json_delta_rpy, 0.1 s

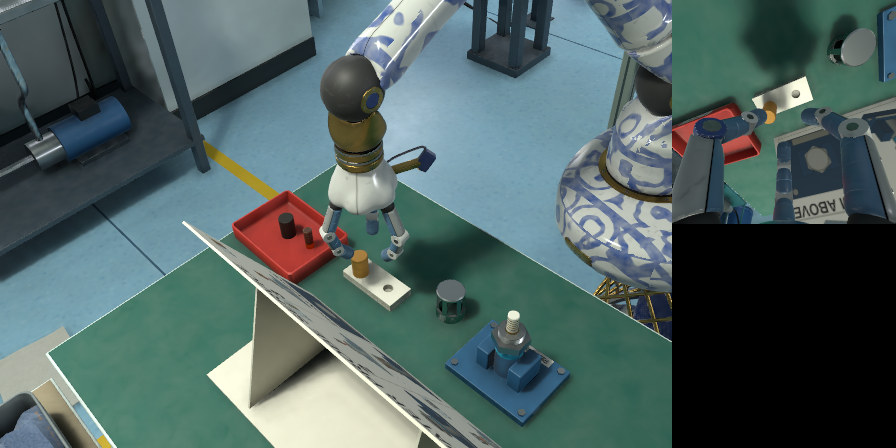R 551 -41 948, -1 1 -100, 60 80 0, 46, tips 0 -31 146, 27 15 147, -27 15 147. Camera 823 553 1616, -26 -67 -69, -89 44 -10

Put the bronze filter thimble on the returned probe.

{"arm": {"position": {"x": 2.4, "y": -7.0, "z": -3.8}, "grip": 0.33}}
